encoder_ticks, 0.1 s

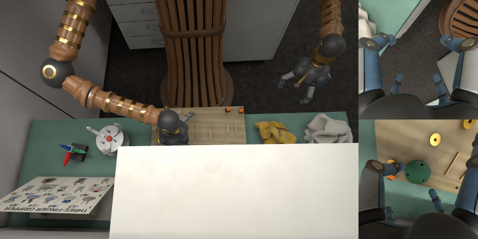R joints 35 70 -109 102 66 -77 13, 592 -73 76, -1 0 -100, 48 88 0, 100, tips 0 -60 179, 146 0 158, 0 60 179, -145 0 158. L joints -59 -55 67 130 50 -97 103, 341 500 109, 0 0 -100, -1 -100 0, 150, tips 0 85 179, 85 0 179, 0 -84 179, -84 0 179. Torso joints 499. Base. Camera 861 50 1125, -33 -10 -94, -1 99 -10
2444,2842,807,3214,2795,1170,2191,100,0,-60,179,146,0,158,0,60,179,-145,0,158,1377,1420,2811,3529,2612,946,3226,150,0,85,179,85,0,179,0,-84,179,-84,0,179,499,0,0,2048

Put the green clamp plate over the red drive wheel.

2444,2842,807,3214,2794,1170,2191,110,0,-67,181,146,0,157,0,67,181,-145,0,158,1377,1420,2811,3529,2612,946,3225,150,0,85,179,84,0,179,0,-85,179,-85,0,179,499,0,0,2048
